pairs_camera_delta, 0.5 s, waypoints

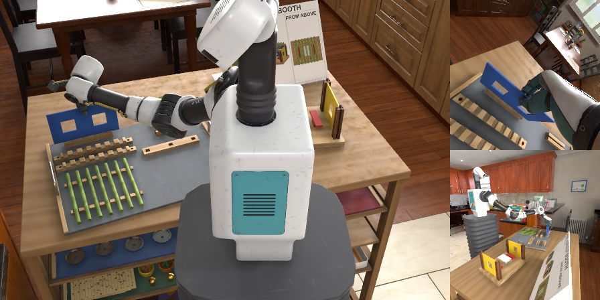R -453 -126 1647, 2 77 64, -51 -54 67, 0, tips 17 41 124, 22 55 125, 5 53 125, -13 51 121, -28 51 109. Base. Camera 1076, -2 -77 -64

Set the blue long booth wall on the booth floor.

position x=-1 y=-39 z=-33 rotation rx=-0.1 ry=-0.1 rz=-0.1 thumb thumb_x=+0 thumb_y=+32 thumb_z=-17 index index_x=-2 index_y=-19 index_z=-9 middle middle_x=+0 middle_y=-8 middle_z=-4 ring ring_x=+1 ring_y=-3 ring_z=-1 little little_x=+0 little_y=+0 little_z=+0 | base forward=+0 left=+0 turn_left=+0.0
